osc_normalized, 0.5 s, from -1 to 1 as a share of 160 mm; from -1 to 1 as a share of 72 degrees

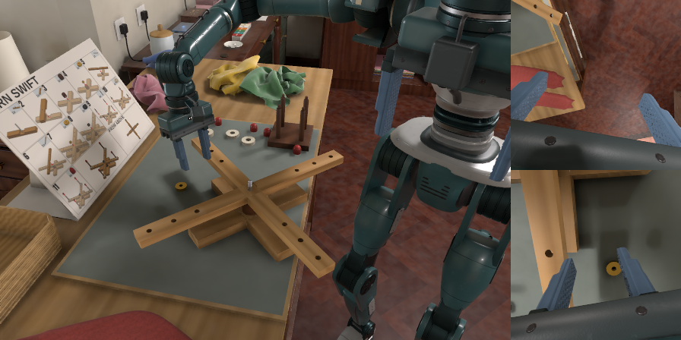R 416 -415 112, 1 18 -98, 100 -9 -1, 50. L 503 97 416, 0 0 -100, 0 100 0, 110. Base. Camera 890 199 645, -59 -54 -59, -67 74 0

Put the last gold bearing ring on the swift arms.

[0.071, -0.267, -0.284, 0.144, -0.015, 0.051, 0.08, 0.000, 0.000, 0.000, 0.000, 0.000, 0.000, -1.00, 0.000, 0.000, 0.000]
